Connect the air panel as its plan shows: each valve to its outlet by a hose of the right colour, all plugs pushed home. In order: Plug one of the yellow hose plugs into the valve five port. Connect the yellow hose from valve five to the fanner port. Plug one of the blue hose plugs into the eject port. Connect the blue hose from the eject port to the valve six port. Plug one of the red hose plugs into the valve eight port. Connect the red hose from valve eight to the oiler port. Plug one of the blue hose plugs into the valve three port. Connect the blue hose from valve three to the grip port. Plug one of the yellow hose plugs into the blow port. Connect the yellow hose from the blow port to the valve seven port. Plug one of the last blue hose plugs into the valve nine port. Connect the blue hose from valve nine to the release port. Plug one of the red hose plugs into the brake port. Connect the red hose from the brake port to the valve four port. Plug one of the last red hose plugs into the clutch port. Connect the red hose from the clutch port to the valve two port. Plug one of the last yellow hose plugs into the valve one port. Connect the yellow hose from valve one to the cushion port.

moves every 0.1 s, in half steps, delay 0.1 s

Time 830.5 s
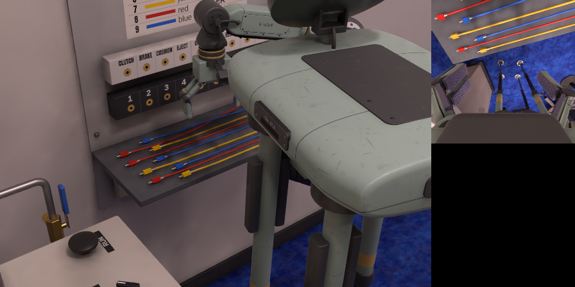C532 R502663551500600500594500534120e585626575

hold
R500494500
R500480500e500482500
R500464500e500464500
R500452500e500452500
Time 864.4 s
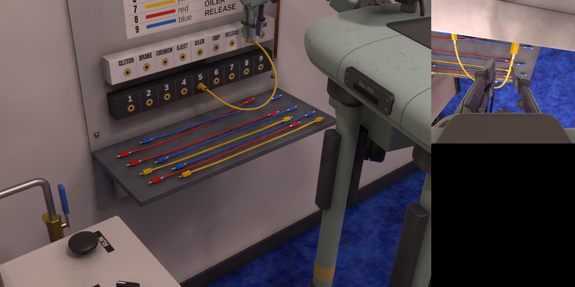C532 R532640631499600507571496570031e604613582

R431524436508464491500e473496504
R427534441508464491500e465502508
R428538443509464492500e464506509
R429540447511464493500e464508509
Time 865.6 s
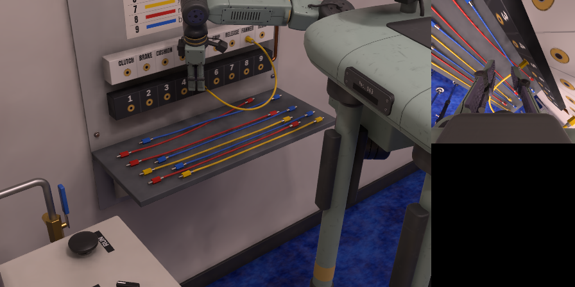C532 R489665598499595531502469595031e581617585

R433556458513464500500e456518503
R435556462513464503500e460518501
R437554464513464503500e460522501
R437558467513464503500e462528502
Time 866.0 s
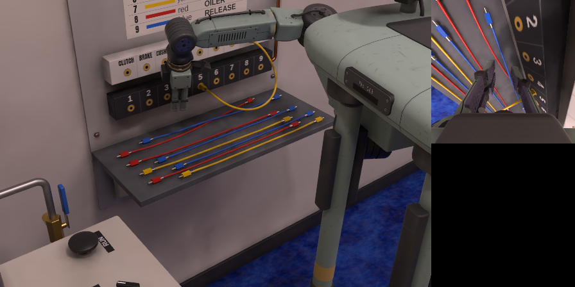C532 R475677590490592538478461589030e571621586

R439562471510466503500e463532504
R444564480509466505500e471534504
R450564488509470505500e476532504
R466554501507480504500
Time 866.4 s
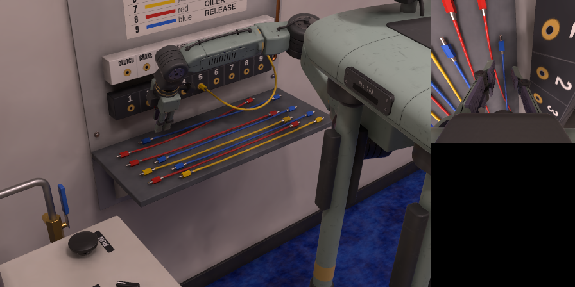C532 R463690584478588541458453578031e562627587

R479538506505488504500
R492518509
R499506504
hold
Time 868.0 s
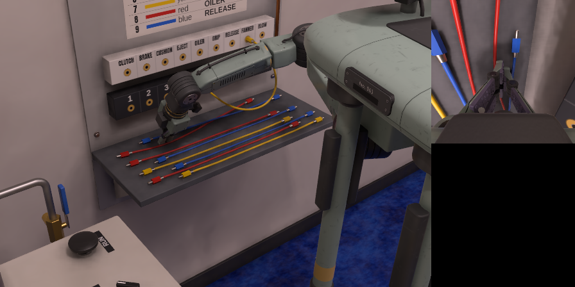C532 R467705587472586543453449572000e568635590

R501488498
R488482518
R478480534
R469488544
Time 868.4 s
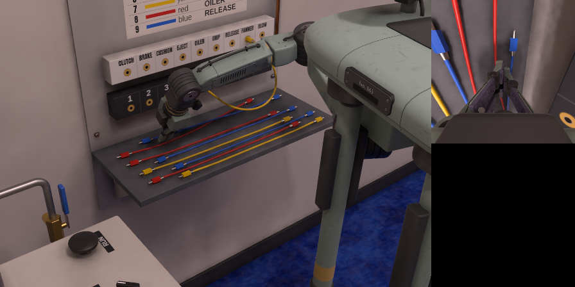C532 R466702588472586543453448572000e568634590

R468498549
R474512538e486508499
R485522524
R495520509498500499500
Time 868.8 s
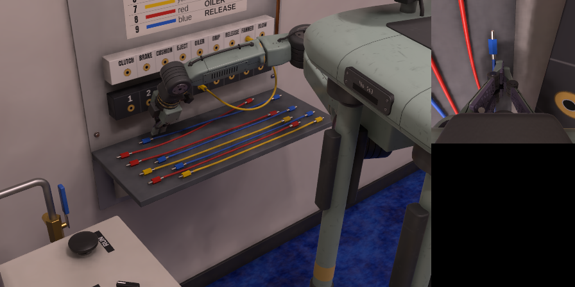C532 R460702597472586543453449572000e565635589

R500512500494500498500
R506504489491500495500
R511502483486500491500
R515502479482500488500
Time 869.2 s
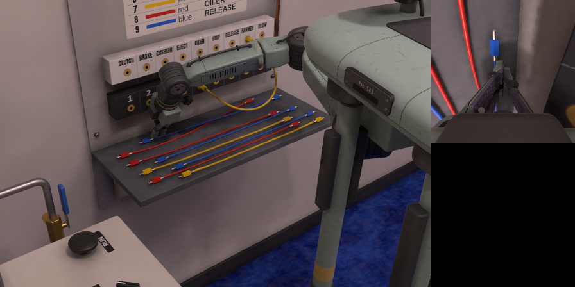C532 R461705596474589539452454574000e564637589

R513500477479500485500
R512500479482500488500
R511498483486498491500
R509488489491500495500
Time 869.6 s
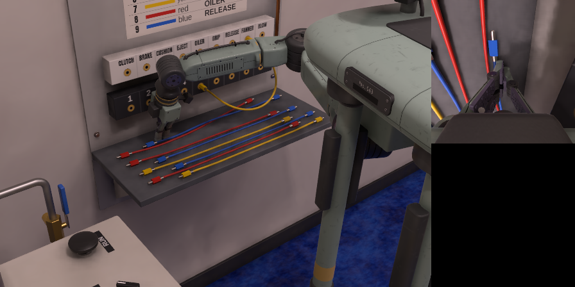C532 R463705592483595526448468579000e563638589

R505474491e500484497
R495468483497500497500e492478494
R485468475493500496500e476484491
R468472466485500493500e455494486
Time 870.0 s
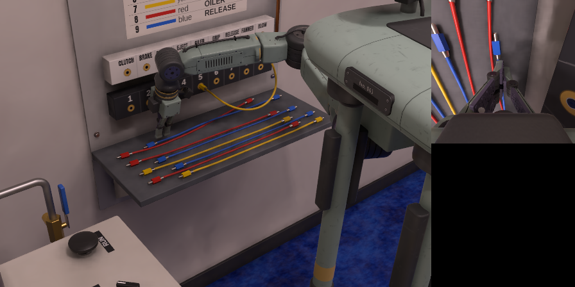C532 R464700588484596522447473580000e563636589

R456474459479498491500
R455480460479498491500
R466486469485500493500
R483492483493500496500
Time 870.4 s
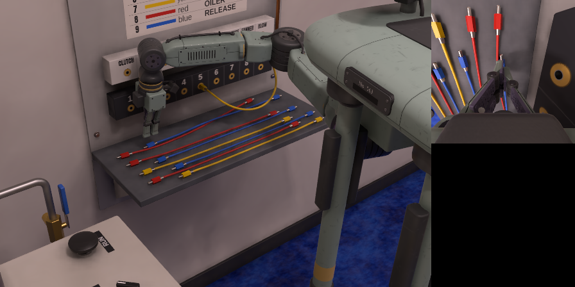C532 R455695581490599509445487583000e552636586

hold
hold
hold
R488506498505502504500
R475512495511504506500
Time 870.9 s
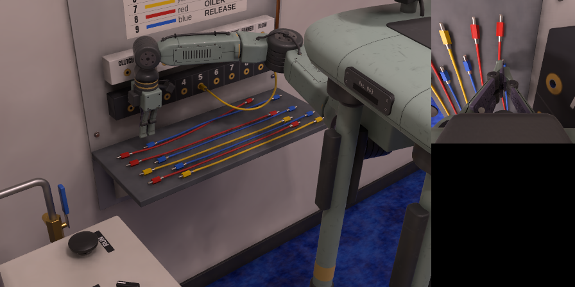C532 R454694579491599507445489583000e549636584

R462520492519504508500
R455524489525506510500e468488482
R461522491524506512500e470490483
R473518496518504510500
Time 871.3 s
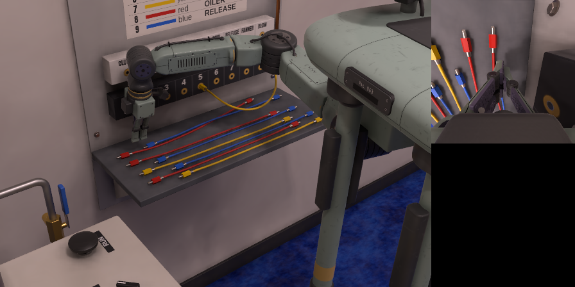C532 R447698578487597519449477583000e544636582

R482522500509502505500
R487528503
R496526499
R502518491
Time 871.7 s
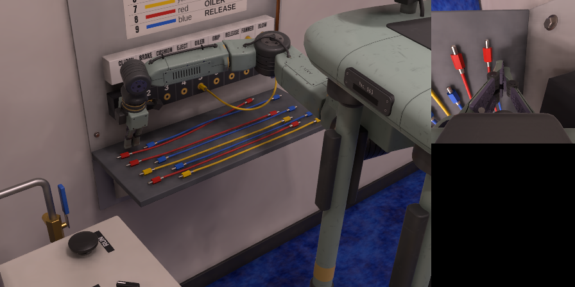C532 R443703578483595527452468581000e541637580

R510508482497500497500
R515504476493500496500
R515502476491500495500
R515500479494500495500e500496500
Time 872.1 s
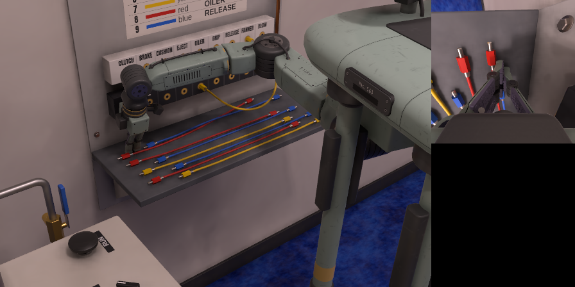C532 R444705575484596525451470582000e541638581

R509488486497500497500e501486498
R505478494
R506472505497498497500
R513472513495494496500
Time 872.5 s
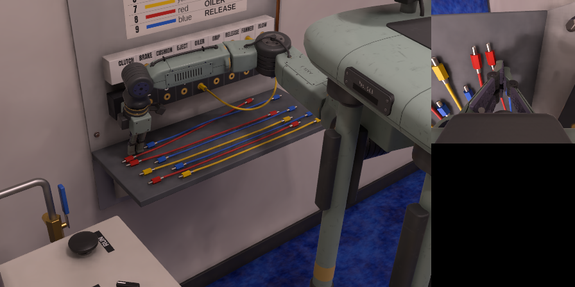C532 R446703572486596522451474583000e542637581

R525470526489488494500
R535468533486482491500
R532474531488482493500
R522484521491488495500
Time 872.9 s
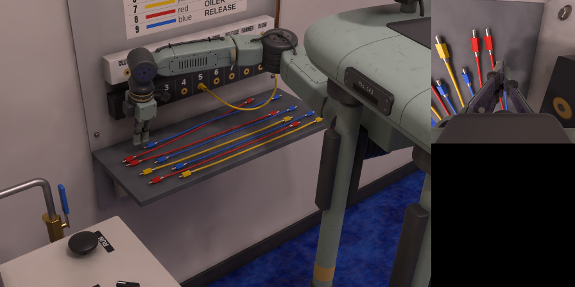C532 R451696576489598515443481580000e547636583

R513492513495494496500
hold
R500500500
hold
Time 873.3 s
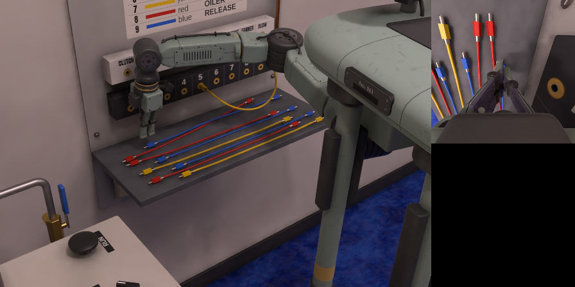C532 R454694579491599510438486577000e549636584

R502500501500500500519
R509504508e510496503
R519510515e519498508
R524518522e527506512
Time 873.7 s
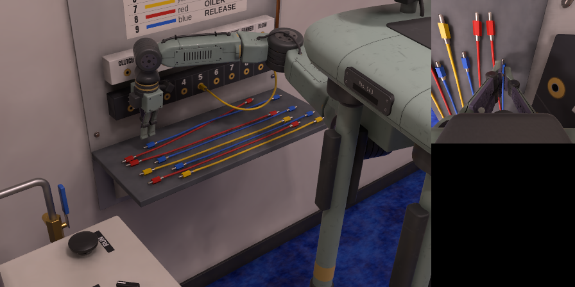C532 R455694580491599510438486577005e550636585

R524522522e524512512
R515528517e516512508
R505528509
R499526504
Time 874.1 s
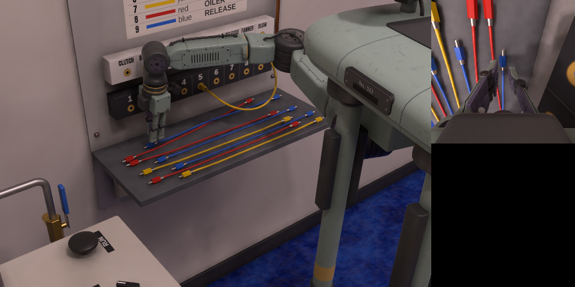C532 R459699584491599510438486577019e555637587

R499522504
R496512505502500501500
R495506506
R496504505
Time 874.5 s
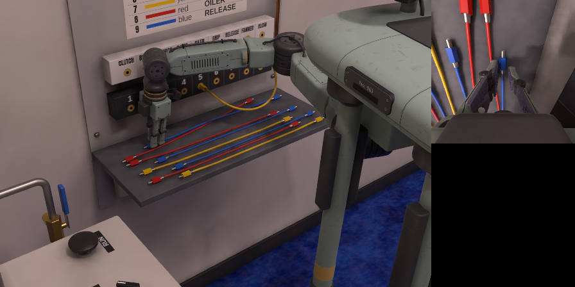C532 R459703585491599511438486577019e555640587

R497506503
R499508502
R500510500498500499500
R508508491493500496500
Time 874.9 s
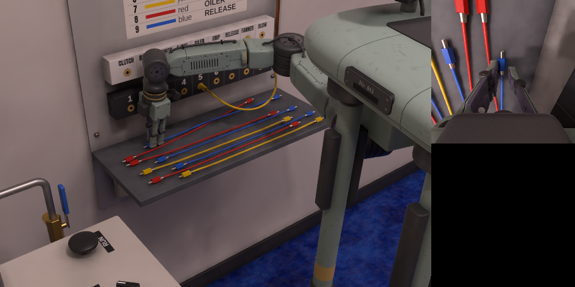C532 R458704585490599511438485577019e554640587

R514504483485500493500
R513506485
R505506494494500498500
hold
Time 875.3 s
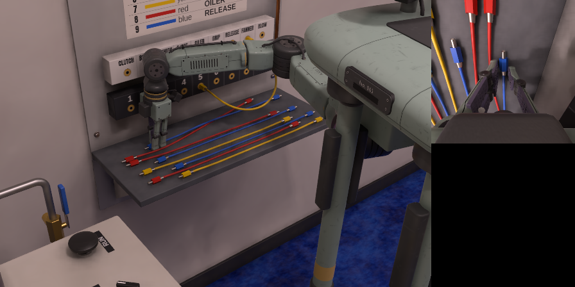C532 R460705583493600504438493578019e554642587

hold
R500506500500500500481
hold
hold
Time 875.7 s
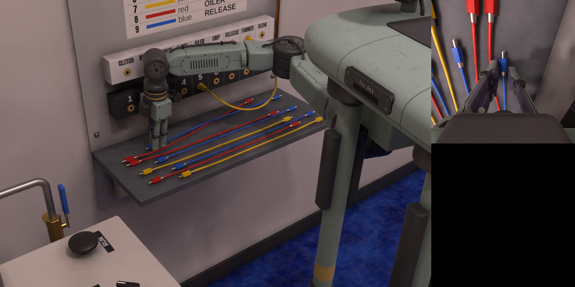C532 R460705583494600503438494578018e554642587

hold
hold
hold
hold
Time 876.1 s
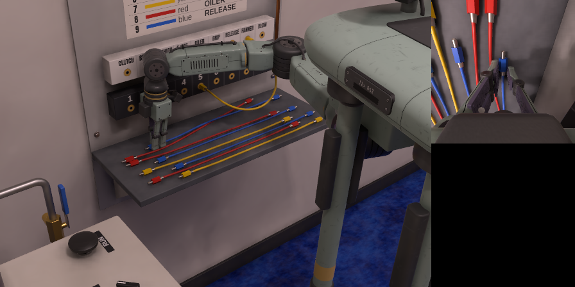C532 R460705583494600503438493578015e554642587

hold
R501486498
R504466498500504500500e504478498
R508444499500514500500e510466498
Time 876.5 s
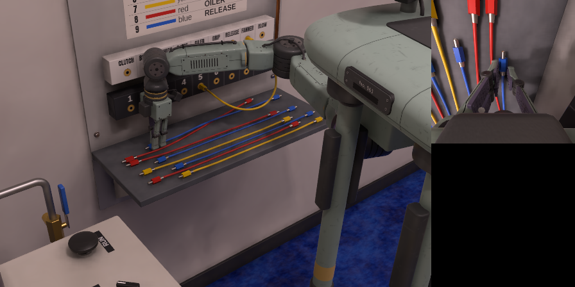C532 R460703583494600503438493578015e554642587

R514434499498526499500e511460496
R518438500498534499500e515462497
R523448501498536499500e517468498
R527454502497538500500e520474501
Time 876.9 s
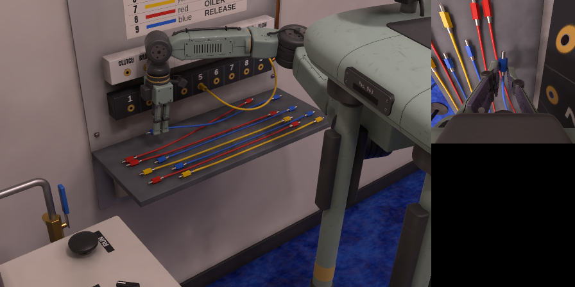C532 R464691583494600504454494589015e557634587

R529458503497540500500e523472501
R530458504498538499500
R529458506498538499500
R529458506498538499500
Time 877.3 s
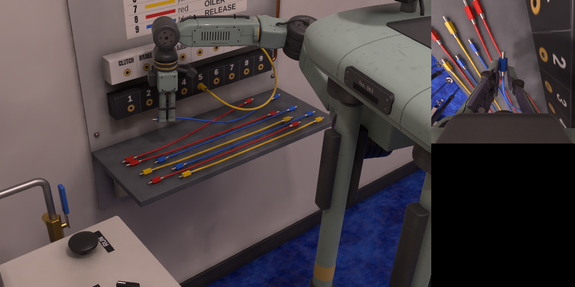C532 R470682583495600504480495598015e562628587

R531460507498538499500
R531458507497538500500e527470496
R531458507497538500500e526468493
R532458508498540499500e526470493
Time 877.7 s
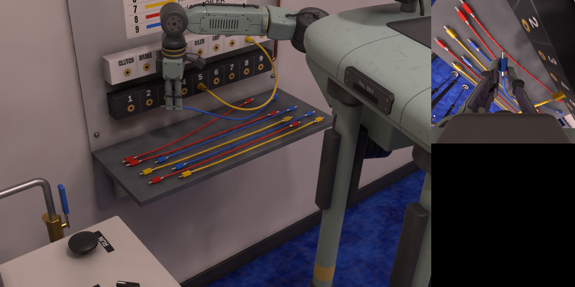C532 R476673585496600504508496600015e567623586

R531460510498538499500e526472493
R530460511497538500500
R530460511497538500500e524490499
R531458513497538500500e520502504
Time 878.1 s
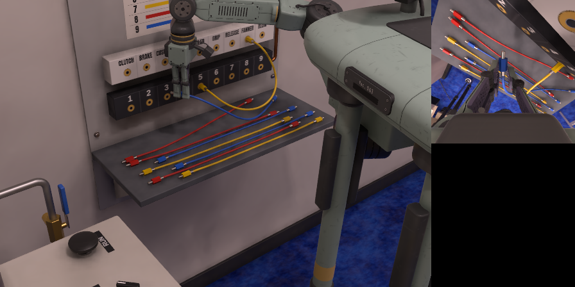C532 R482665587497600503535498594015e573617585

R530458514500540500500
R529458516500540500500
R529458516500538500500
R525460520497538500500
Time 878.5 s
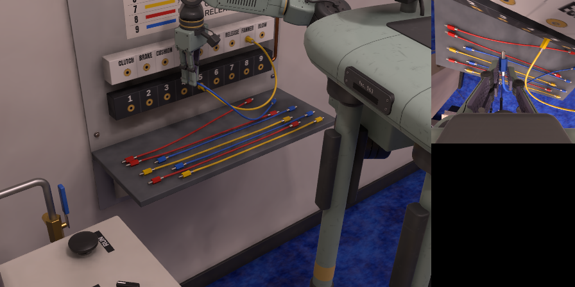C532 R488656590498600504560499580015e577615585

R517462527497538500500
R505472535499534502500
R491482539500530500500e485486490
R482492537500522500500
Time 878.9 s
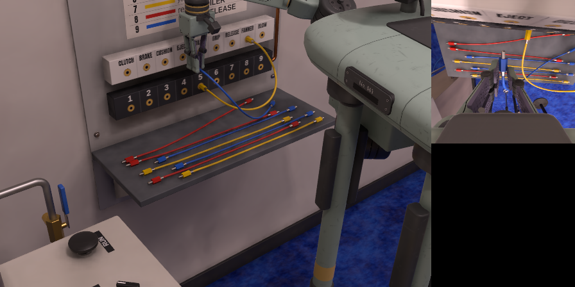C532 R491649596497600503579500562015e579612583

R480496530500512500500
R488500518
hold
R500500500502500501500
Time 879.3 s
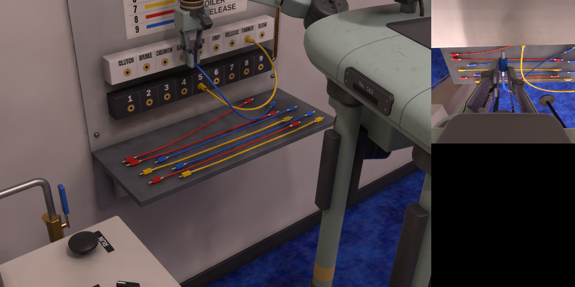C532 R488648601498600502583500556015e574611582

hold
hold
hold
R496500507500496500500
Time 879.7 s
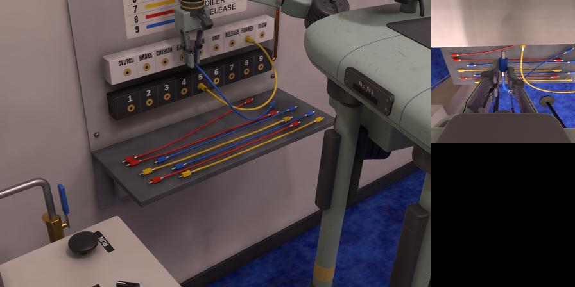C532 R488648601498600503583500556015e575611582

R493500512498492499500
R491500514
R494500511
R494498508
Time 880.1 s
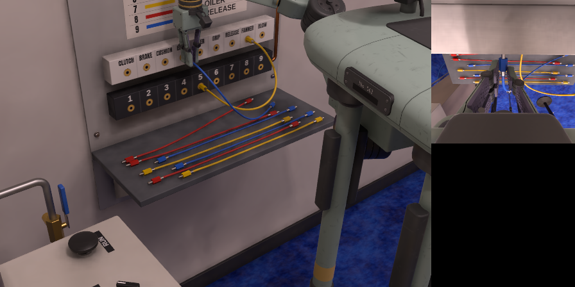C532 R487648603498600502581500559015e573612583

R494500508502500501500
R494500508
R494500511
R493500512
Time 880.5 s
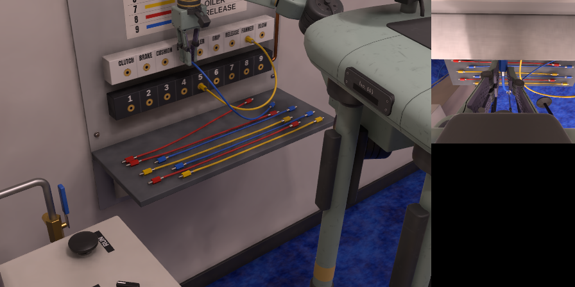C532 R486648605498600502581500559015e571612583

R491500514
R490500512
R490500515
R490500515
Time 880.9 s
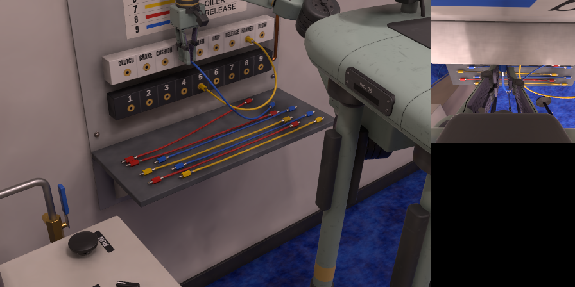C532 R485648606499600501581500559015e569613582

R490500515
hold
hold
R496500505502500501516
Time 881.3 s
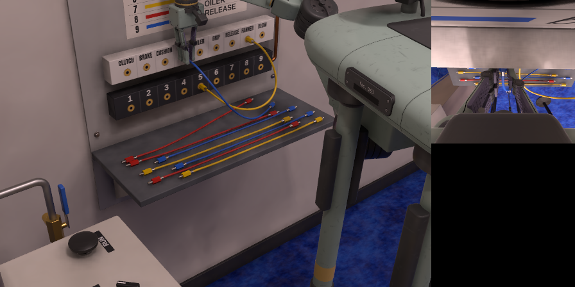C532 R484648607499600501581500559015e568613582

R500500500
R501500498
R503498497
R501498498500500500500
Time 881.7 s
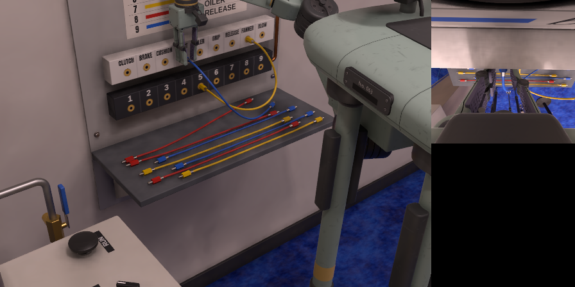C532 R484648607498600502581500559031e568613582

hold
hold
hold
R504484495e502486494
R512466489e508476491
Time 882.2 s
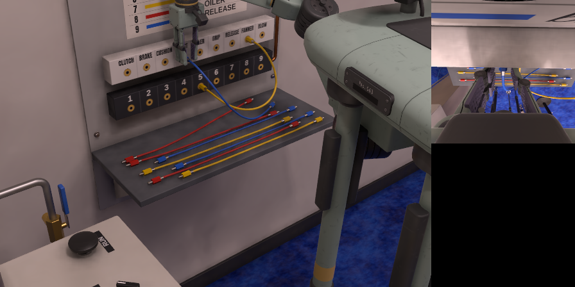C532 R484648607499600502581500559031e569613582

R531454478e529472490
R553458476
R579466485
R599476499500502500500
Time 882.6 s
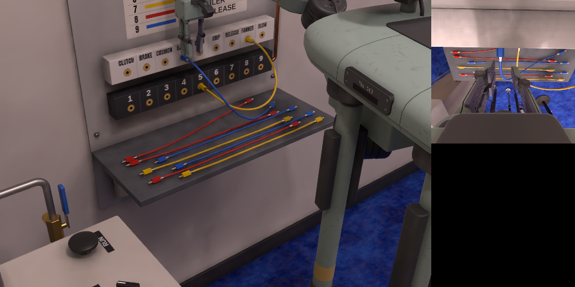C532 R490640603498600502581500559031e574608581

R609488509e603494494
R609494515500500500500e603498491
R610498520500500500500e600504489
R607502520500500500500e594512486
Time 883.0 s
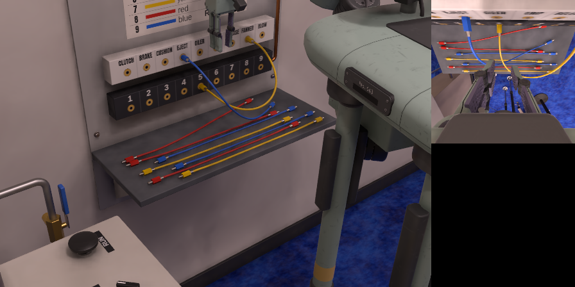C532 R512637604498600503581500558031e595607580

R608510523500500500500e591518484
R608516526e589524483
R605524529500500500500e583526480
R602532529e580532478
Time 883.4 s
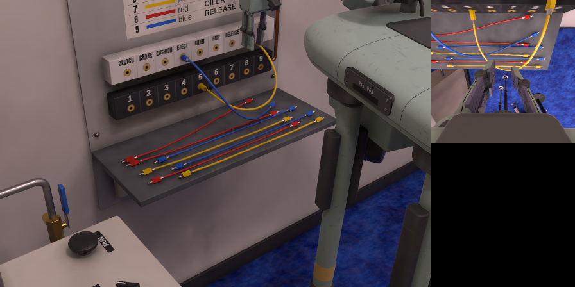C532 R534638608497600504581500558031e615610576

R596544532e575538478
R587554532501500498500
R574570532
R562582532502500501500
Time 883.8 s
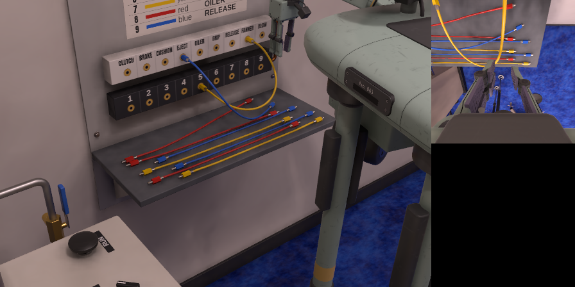C532 R554647615496600504581500558031e631618572

R542592531e539554493
R529602531e528550497
R512606530501502498500e515548504
R502606530503502500500e508554509
